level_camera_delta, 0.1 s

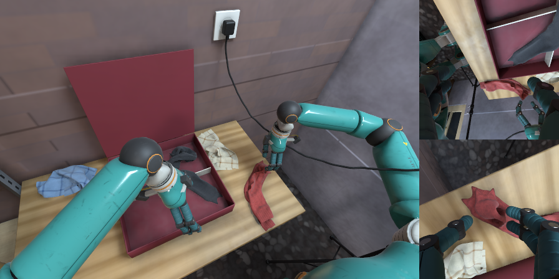R 278 633 457, 0 100 -8, 11 -8 -99, 47, tips 0 -32 146, 12 31 147, -12 32 147. L -6 515 220, 37 93 5, -14 0 99, 110, tips 0 64 146, 12 -63 147, -12 -63 147. Base. Camera 1447, 6 75 65, 100 -8 0

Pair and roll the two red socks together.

R504497505497518500497t500501500i500499500m500499500 Lt500500500i500500500m500500500
